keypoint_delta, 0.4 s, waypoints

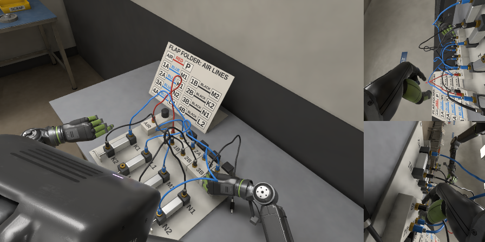R 144 758 454, -24 56 80, -97 -6 -25, 10, tips 13 29 124, 16 62 125, 7 45 62, -10 42 56, -22 41 51. L -238 620 567, 56 35 75, -80 47 38, 17, tips 15 -24 125, 15 -70 125, 7 -44 74, -10 -40 66, -21 -39 59. Base. Camera 826, 4 71 70, 100 -6 0

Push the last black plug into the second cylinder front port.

R530480454513528480503527480t501498500i499504500m499499511r500499509l500498507 L501499499503499498495503501t500500500i500500500r500500500l500500500 B500500500
